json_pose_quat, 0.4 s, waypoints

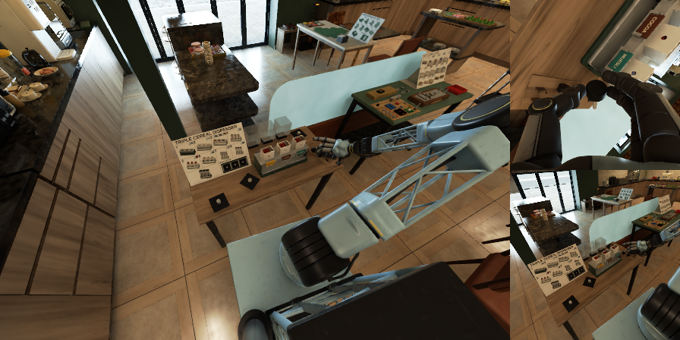R 582 -442 144, 64 34 -69, 38 64 67, 33, tips 0 -27 176, 30 20 177, 0 30 179, -30 95 176. Base. Camera 10 181 937, 57 -18 -80, -30 -96 0
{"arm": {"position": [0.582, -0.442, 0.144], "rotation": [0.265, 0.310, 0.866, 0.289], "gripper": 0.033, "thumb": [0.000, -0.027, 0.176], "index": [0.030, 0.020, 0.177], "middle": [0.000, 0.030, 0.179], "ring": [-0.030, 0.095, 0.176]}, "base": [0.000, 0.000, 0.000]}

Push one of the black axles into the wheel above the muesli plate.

{"arm": {"position": [0.581, -0.411, 0.176], "rotation": [0.224, 0.205, 0.861, 0.407], "gripper": 0.018, "thumb": [0.000, -0.019, 0.174], "index": [0.030, 0.019, 0.177], "middle": [0.000, 0.017, 0.176], "ring": [-0.030, 0.096, 0.176]}}
